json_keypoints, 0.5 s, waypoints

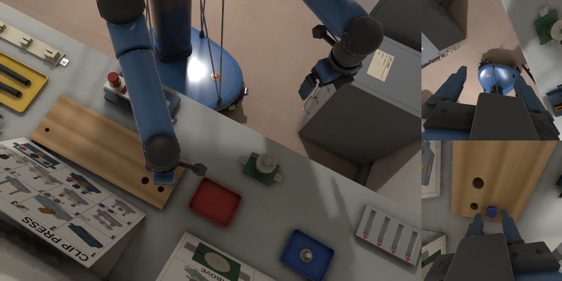R 595 -251 58, 0 0 -100, -92 40 0, 38. L 553 186 204, 0 0 -100, 0 -100 0, 94. Base. Camera 812 -277 1011, -26 17 -95, 36 93 7
{"right": {"points": [595.4, -251.1, 178.3, 621.8, -262.7, 58.3, 569.0, -239.6, 58.2]}, "left": {"points": [553.0, 186.5, 323.5, 553.0, 129.5, 203.5, 553.0, 243.5, 203.5]}, "base": [0.0, 0.0, 0.000]}

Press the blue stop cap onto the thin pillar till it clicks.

{"right": {"points": [596.0, -251.1, 157.1, 622.5, -262.6, 37.1, 569.7, -239.5, 37.1]}, "left": {"points": [553.4, 186.5, 323.3, 553.4, 129.5, 203.3, 553.4, 243.5, 203.3]}, "base": [0.1, 0.0, 0.000]}
